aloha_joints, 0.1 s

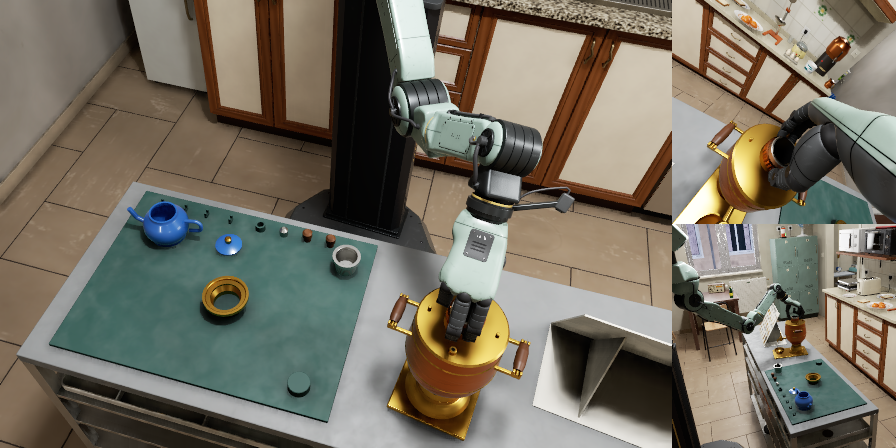R joints -33 48 79 -21 -95 29, 725 358 284, 1 0 -100, 100 -5 0, 53, tips 18 20 148, 32 92 150, 8 92 150, -13 51 67. Torso joints 691. Base. Camera 1274 299 1093, -61 -18 -77, -33 94 4
[-0.584, 0.833, 1.374, -0.367, -1.650, 0.500, 0.46, 0.018, 0.020, 0.148, 0.032, 0.092, 0.150, 0.008, 0.092, 0.150, -0.013, 0.051, 0.067, 0.691, 0.000, 0.000, 0.000]

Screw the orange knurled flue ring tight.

[-0.590, 0.837, 1.365, -0.393, -1.661, 0.539, 0.33, 0.026, 0.043, 0.144, 0.030, 0.079, 0.148, 0.008, 0.082, 0.147, -0.013, 0.051, 0.067, 0.691, 0.000, 0.000, 0.000]
